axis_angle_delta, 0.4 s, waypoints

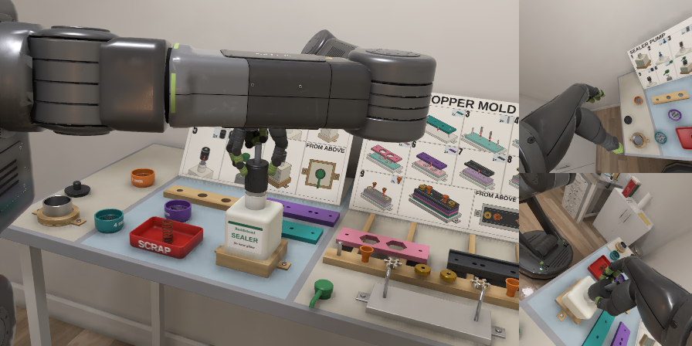R 355 -409 186, -1 0 -100, 5 100 0, 32, tips 15 23 124, 25 69 125, 6 71 125, -10 43 56, -22 42 51. L 497 -81 471, 0 0 -100, -100 0 0, 96, tips 15 12 123, 21 -106 124, 4 -106 125, -13 -107 122, -28 -104 102. Camera -523 -413 516, 93 0 -36, 2 -100 5

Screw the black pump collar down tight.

right position: 0.0 -0.1 -0.1; rotation: -0.01 -0.01 -1.00 32.2; gripper: 1.7; thumb: 0.4 3.4 -1.2; index: -0.3 -1.8 -0.5; middle: -0.1 -1.8 -0.6; ring: 0.0 0.0 0.0; little: 0.1 -0.1 0.0
left position: 0.1 -0.1 0.0; rotation: -0.65 -0.76 0.07 0.2
